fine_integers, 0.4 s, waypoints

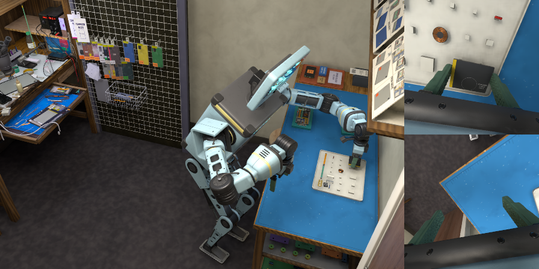R 389 -212 1058, 0 0 -100, 0 100 0, 110. L 562 298 896, -1 1 -100, -30 95 1, 71. Base. Camera 850 -1358 2329, -47 60 -65, 79 61 0
38901,-21214,105764,-6,31395,10,11000,56222,29753,89629,4738,-31012,-139,7145,0,0,0

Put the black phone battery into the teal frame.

38886,-21236,105674,-6,31406,7,11000,49812,44161,91261,5753,-30833,-71,6846,-16,0,1
